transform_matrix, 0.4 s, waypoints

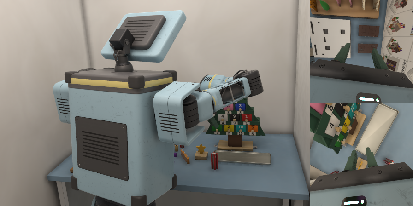R 484 -137 174, 40 -27 -87, -56 -83 0, 26. L 346 234 192, -5 31 -95, 99 14 -1, 62. Base. Camera -931 -794 765, 78 55 -28, 56 -83 -8
right matrix: 0.721 -0.564 0.402 0.484 -0.495 -0.826 -0.271 -0.137 0.485 -0.003 -0.875 0.174; gripper: 0.026
left matrix: -0.127 0.991 -0.050 0.346 0.941 0.136 0.309 0.234 0.313 -0.008 -0.950 0.192; gripper: 0.062
base: 0.000 0.000 0.000

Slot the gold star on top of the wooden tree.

right matrix: 0.427 -0.878 0.218 0.463 -0.786 -0.479 -0.390 -0.097 0.447 -0.005 -0.895 0.123
left matrix: -0.127 0.991 -0.050 0.346 0.942 0.136 0.308 0.234 0.312 -0.008 -0.950 0.192
